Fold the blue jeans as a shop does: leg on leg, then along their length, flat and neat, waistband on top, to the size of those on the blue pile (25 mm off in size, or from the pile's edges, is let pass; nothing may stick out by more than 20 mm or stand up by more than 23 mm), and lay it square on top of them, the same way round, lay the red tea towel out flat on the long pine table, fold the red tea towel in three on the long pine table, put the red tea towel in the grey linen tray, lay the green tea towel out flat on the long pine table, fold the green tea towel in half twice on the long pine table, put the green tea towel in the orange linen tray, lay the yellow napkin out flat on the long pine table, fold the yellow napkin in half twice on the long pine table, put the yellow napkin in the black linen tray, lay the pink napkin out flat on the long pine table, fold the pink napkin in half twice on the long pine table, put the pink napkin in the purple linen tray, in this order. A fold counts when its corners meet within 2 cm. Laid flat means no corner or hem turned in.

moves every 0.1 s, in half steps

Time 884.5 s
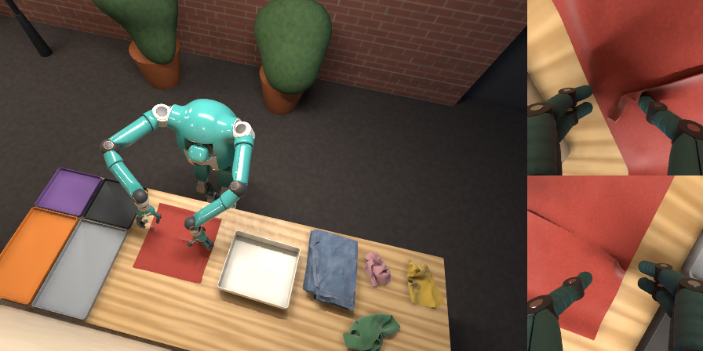C561 R365895388499597474404491472056t500463645i512536647m488536647e323817461 L443912365521596483424527560056t500537646i512465647m488464647e489829413

L530500495t500499500
L529500493
L527500494
L526498490
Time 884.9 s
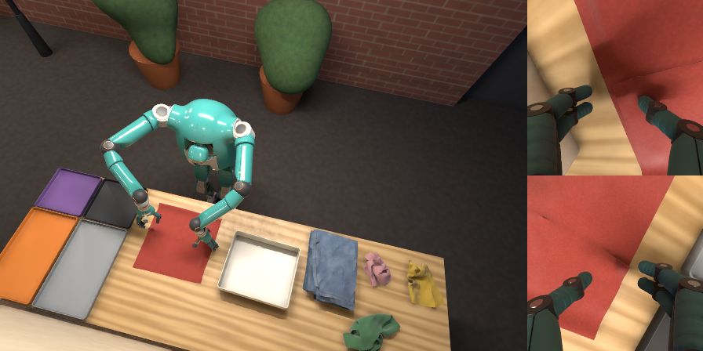C561 R365895388499597474404491472056t500463645i512536647m488536647e323817461 L449912364521596483425527560055t500537646i512465647m488464647e495828413

L525498486
L523496484
L520496487
L512498491
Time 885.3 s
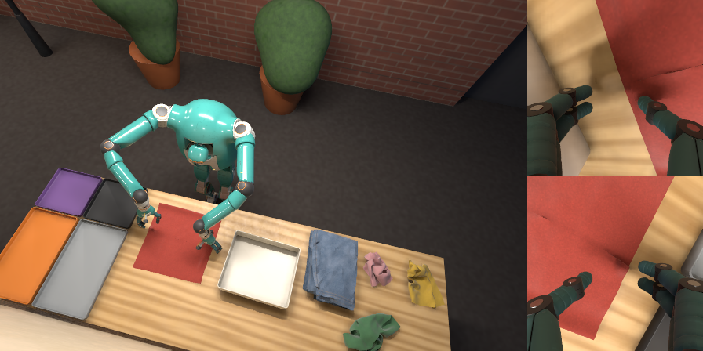C561 R365895388499597474404491472056t500463645i512536647m488536647e323817461 L454911361521596483424527560055t500537646i512465647m488464647e497828413

L507500494
L503500497
hold
hold
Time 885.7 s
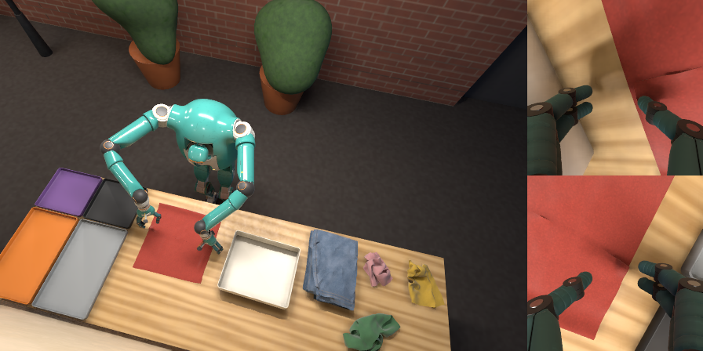C561 R365895388499597474404491472056t500463645i512536647m488536647e323817461 L455911360521596483425527560055t500537646i512465647m488464647e498828413

R500498498500504500500 L500496500
R499496494500510498500 L498490500
R498490490500516498500 L496482501
R497486488501522496500 L494478501
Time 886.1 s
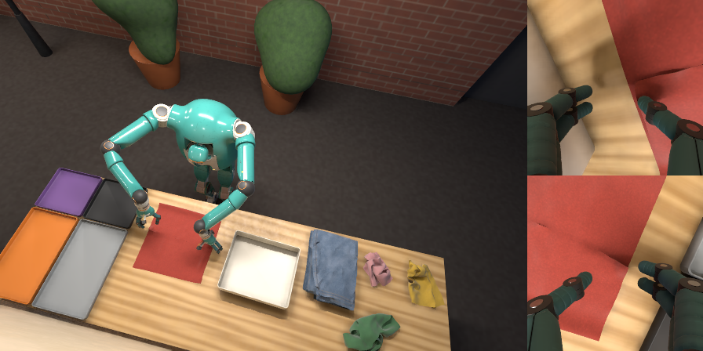C561 R365893387498597474402493481056t500463645i512536647m488536647e323817460 L455909360521596483425527560055t500537646i512465647m488464647e498826413

R497482486501530496500 L494474501
R497484486501534496500 L494472501
R497486486501534496500 L492474502
R497492488501534494500 L490476500500498500500
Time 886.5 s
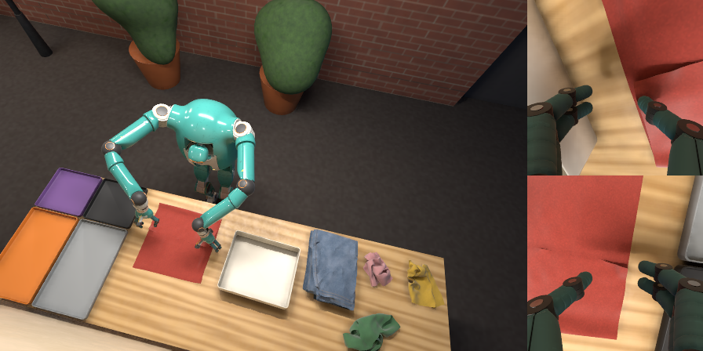C561 R364890384495597476400496505056t500463645i512536647m488536647e326816459 L453903361521596483424527560055t500537646i512465647m488464647e498823413

R497494488499532494500 L492478500499488502500
R497498488499528496500 L492480500498478509500
R499498488501524496500 L494482499496472511500
R502498489501522494500 L493482497497470513500
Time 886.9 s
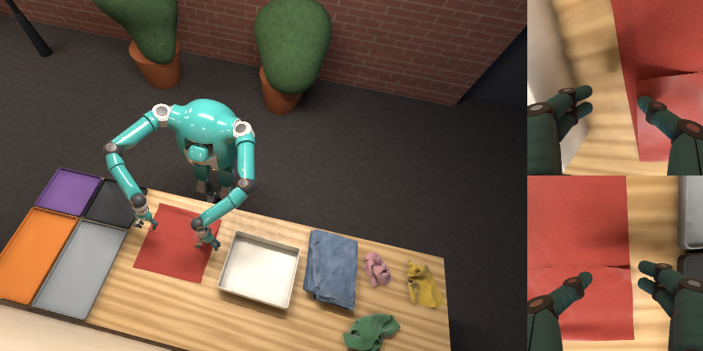C561 R364889382494597477403500526056t500463645i512536647m488536647e328817457 L452899360518597484414523545055t500537646i512465647m488464647e499821413

R500498490499524494500 L491480498497468513500
R497500488499524494500 L490480500497466513500
R497500488499522496500 L488482501497466513500
R500502490501522496500 L487484497497468515500
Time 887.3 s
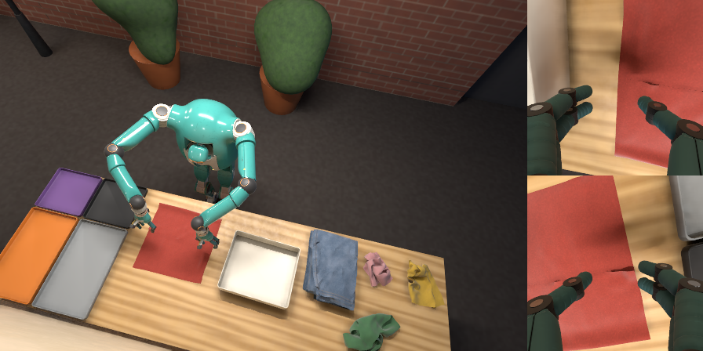C561 R363889379494597478409504542056t500463645i512536647m488536647e329817456 L449895360512598485404515522055t500537646i512465647m488464647e500820413

R500502490501522494500 L486486495495468515500
R500500492499522494500 L486488495495468514500
R500500492499522496500 L486488495497468513500
R500498492499524496500 L486486495497468513500
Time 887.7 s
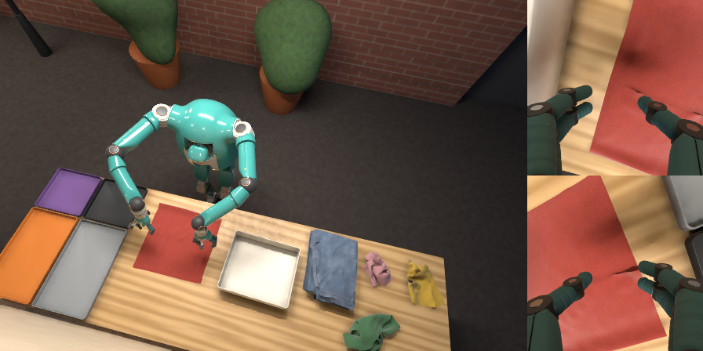C561 R363889377494598479418508557056t500463645i512536647m488536647e331818454 L446892359505599485400504497055t500537646i512465647m488464647e501819413

R502498491499524494500 L486488493497466513500
R502498491499522494500 L484488493497466513500
R502500491501522494500 L482492494495468514500
R501502494501522494500 L482494494495470514500
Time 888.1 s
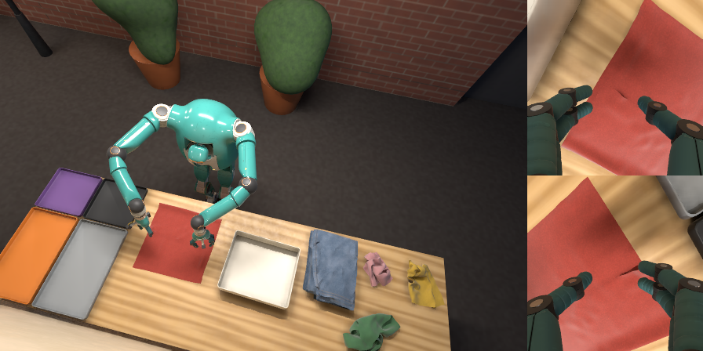C561 R364889375495598479430511570056t500463645i512536647m488536647e333819453 L442890358499598482404494473055t500537646i512465647m488464647e501819413

R501502494499520496500 L486496493497472513500
R503500493500518498500 L488498493498476511500
R503500495500512498500 L493498496497482507500
R501500498500508498500 L496500499499488504500
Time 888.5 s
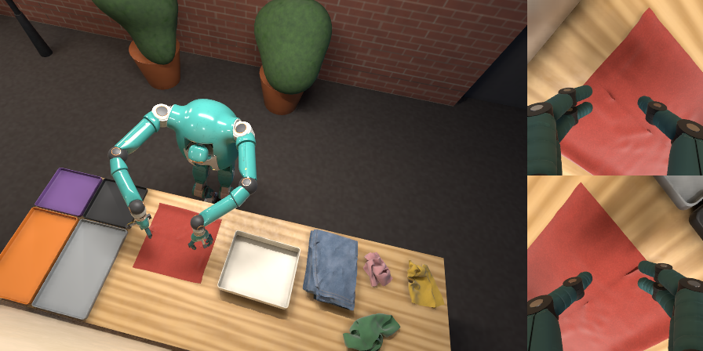C561 R364889374495598479439513578056t500463645i512536647m488536647e334819452 L440889356495598480410487458055t500537646i512465647m488464647e501820413

hold
hold
hold
B501500500
B509500500
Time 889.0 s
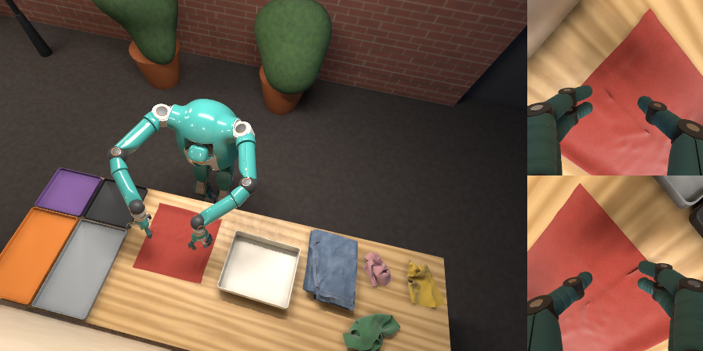C561 R364889374495598479439513578056t500463645i512536647m488536647e334819452 L440889356495598480411487457055t500537646i512465647m488464647e501820413

B523500499
B539500498
B549500498
B552500498
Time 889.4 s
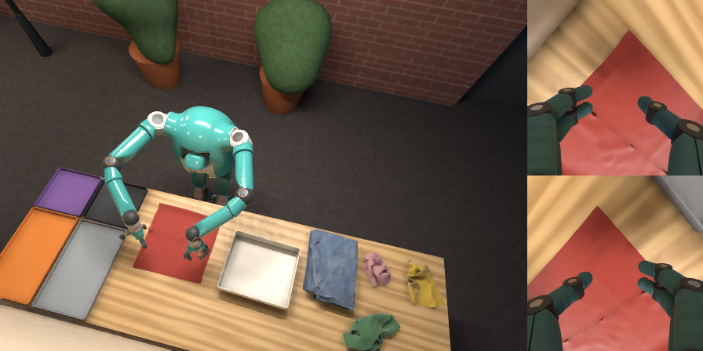C561 R360890357495598480440513579056t500463645i512536647m488536647e330819438 L435890339495598480411487457055t500537646i512465647m488464647e498820398

L500500498 B547500498
B536500499
B519500500
hold
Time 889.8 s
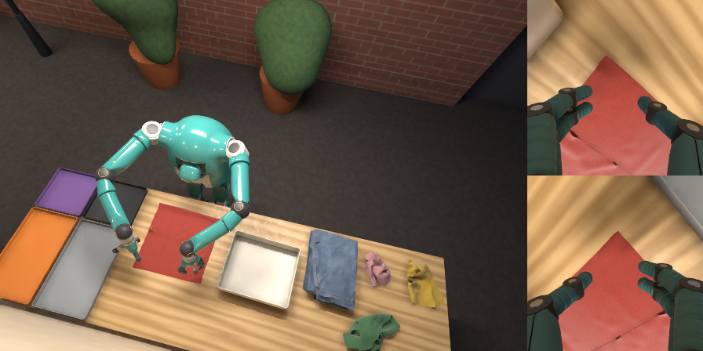C561 R356890344495598480440513579056t500463645i512536647m488536647e327819423 L431890325495598480411487457055t500537646i512465647m488464647e493820382

hold
hold
hold
hold
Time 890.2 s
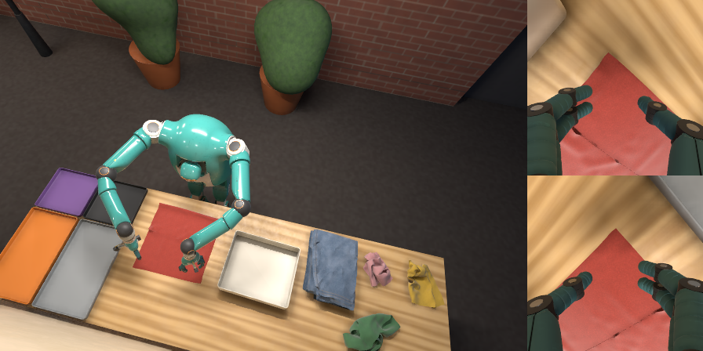C561 R356889346495598480440513579056t500463645i512536647m488536647e327819424 L432889327495598480411487457055t500537646i512465647m488464647e494820383

hold
hold
hold
hold
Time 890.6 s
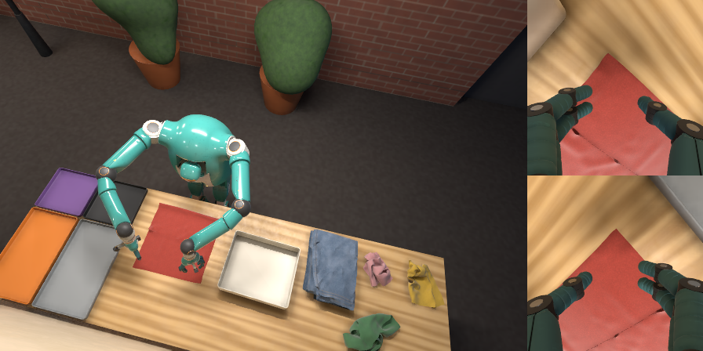C561 R356889346495598479440513579056t500463645i512536647m488536647e327819424 L432889327495598480411487457055t500537646i512465647m488464647e494820383

hold
R501500506500502500500 L500500500500496500500t500497500i500502500m500502500
R503500514500506498500 L500498500500490502500t500493499i500505499m500505499
R504502524500512498500 L502500500503482503500t500497500i500502500m500502500
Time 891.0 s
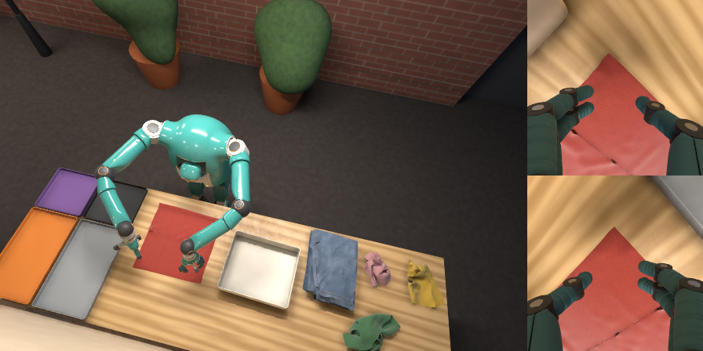C561 R357889347495598479443514581056t500463645i512536647m488536647e326819424 L432889327495598480413486453049t500533645i512467646m488467646e493820383

R506506534499516496500 L504502499503476503500t500500499m500501500
R506512542499518496500 L503502497503472503500t500502500
R504514549499522496500 L503502497505466505500
R506512548499524494500 L501504498505464505500
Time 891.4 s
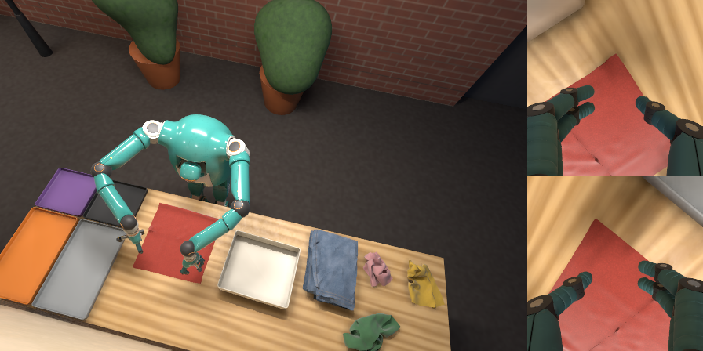C561 R358892357494598479456516588056t500463645i512536647m488536647e320819428 L433890326496598482427485433050t500534645i512467647m488467647e493820383

R507508546501524494500 L503506495503464505500
R508508541501522494500 L503506495503464505500
R508510539499522494500 L503506495505464505500
R507512537499524494500 L503506495505464505500
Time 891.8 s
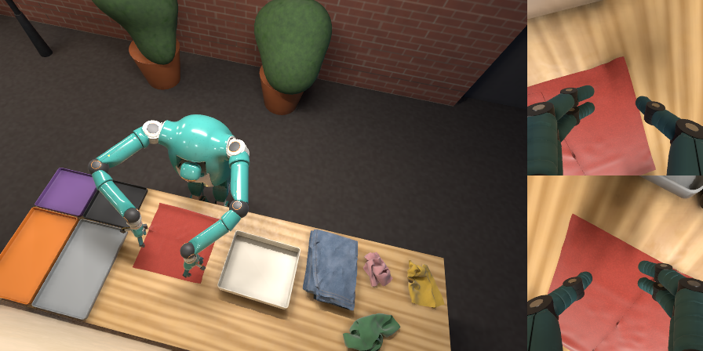C561 R359894366495598479473519594056t500463645i512536647m488536647e315819433 L433891325497599485448486416050t500534645i512467647m488467647e491821383

R504512534501524496500 L502504493503464505500
R505514530501522496500 L502504493503464505500
R505518528499522496500 L502506491503464505500
R505520528499522494500 L502508491503464505500
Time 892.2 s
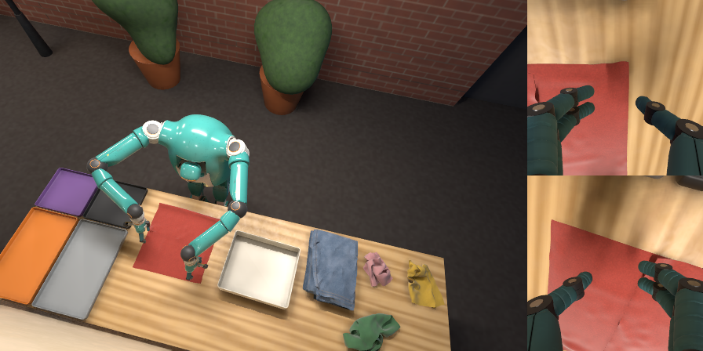C561 R361897373495598480490520598056t500463645i512536647m488536647e313820435 L434892324497599487473486405050t500534645i512467647m488467647e489823383

R504520526499522494500 L503506489505464503500
R504518524499520496500 L504506485505464503500
R502518524501520496500 L502508483503464503500
R501520522501520496500 L504512483503464503500
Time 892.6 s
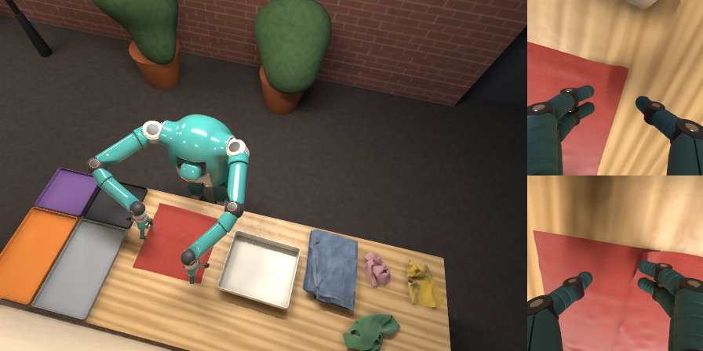C561 R361901378495598480506520598056t500463645i512536647m488536647e311823437 L435894321498599489501489401050t500534645i512467647m488467647e485824383

R502522518499520496500 L503512485505464503500
R501522514499520496500 L501512487505464503500
R502522510499520496500e500508500 L500514490503464503500
R503526505500512498500 L501520494502464501500
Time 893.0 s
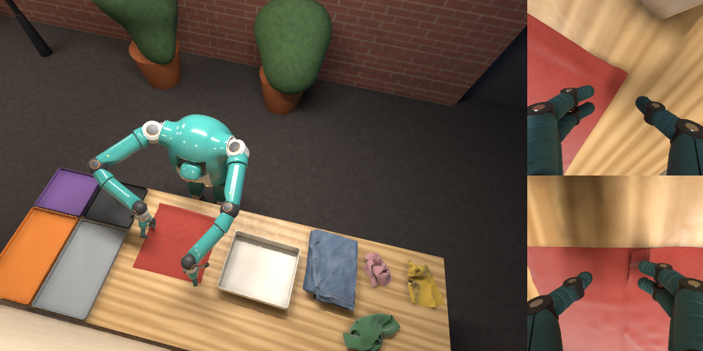C561 R361906381495598480521521595056t500463645i512536647m488536647e310825438 L435897318498600492528493404050t500534645i512467647m488467647e480827383

R502526501500504498500 L501522498502464501500
R500524500 L500524500502468501500
R500520500 L500524500502474501500
R500516502 L500520500500482502500
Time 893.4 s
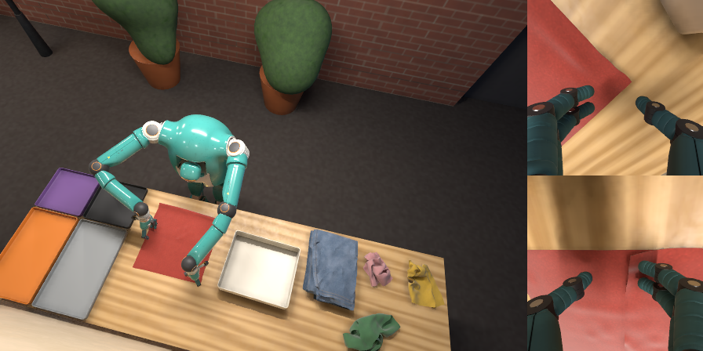C561 R362911381495598480522521595056t500463645i512536647m488536647e310828438 L435902318498600493549495413050t500534645i512467647m488467647e476830384

R500510502 L502512500500488500500
L502504500500492500500
L500502500
hold
hold
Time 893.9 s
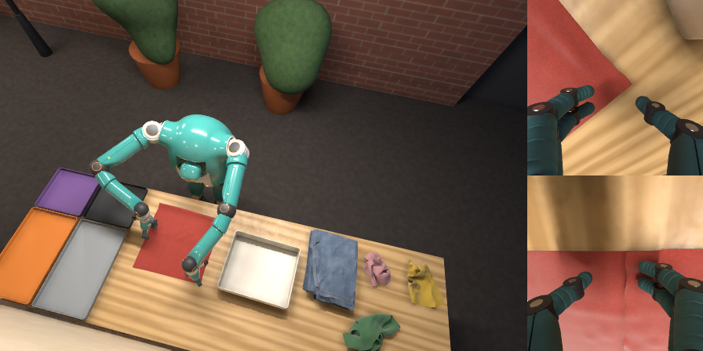C561 R362912381495598480522521595056t500463645i512536647m488536647e311829438 L435903318498600493553495415050t500534645i512467647m488467647e476831384

hold
R500502500
hold
R500502500
R500502498
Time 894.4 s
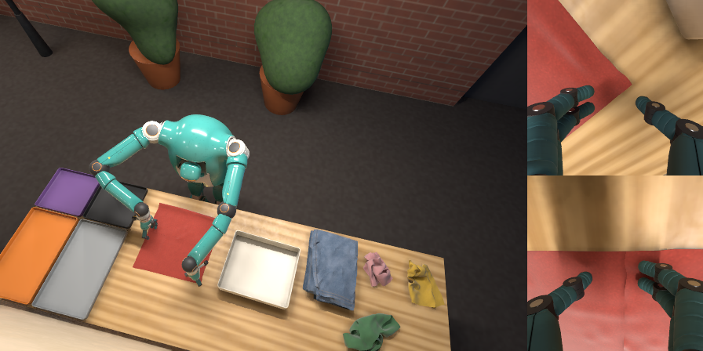C561 R362912381496598480522521595056t500463645i512536647m488536647e311829438 L435903318498600493553495415050t500534645i512467647m488467647e476831384

hold
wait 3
R500502500
hold
R500502500
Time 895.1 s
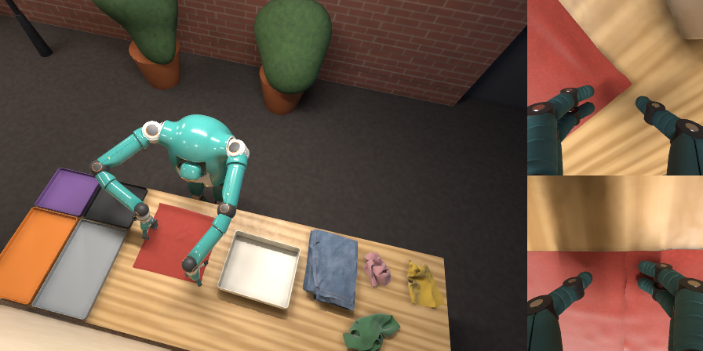C561 R362913381496598480522521595056t500463645i512536647m488536647e311830438 L435903318498600493553495415050t500534645i512467647m488467647e476831384

R500502500
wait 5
R500502500
hold
R500502500
hold
hold
